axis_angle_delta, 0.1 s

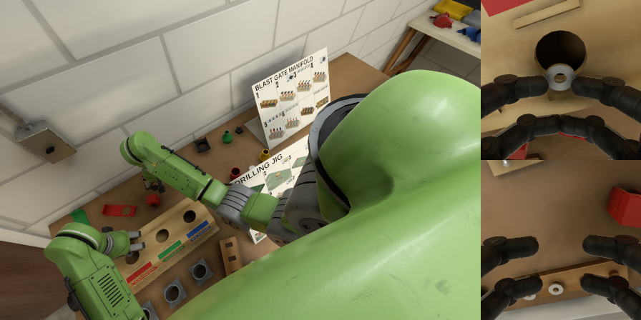R 512 -27 89, 8 -3 -100, 25 97 -1, 33, tips 19 -24 131, 18 25 131, -18 24 131, -18 -24 131. L 381 177 96, 13 -4 -99, 34 94 0, 16, tips 18 15 131, 18 -17 130, -18 -6 130, -18 6 130. Base. Camera 85 -41 810, 40 -31 -86, -61 -79 0

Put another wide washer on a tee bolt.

right position: 6.1 0.0 -0.2; rotation: -0.03 -0.41 -0.91 4.1; gripper: 3.3; index: 0.0 0.0 0.0; middle: 0.0 0.1 0.0; ring: 0.0 0.0 0.0
left position: 0.0 0.0 0.0; rotation: -0.99 0.10 -0.14 0.1; gripper: 0.1; thumb: 0.0 -0.3 -0.2; index: 0.0 0.5 -0.3; middle: 0.0 0.5 -0.3; ring: 0.0 -0.6 -0.3
base: 0.0 0.0 0.0
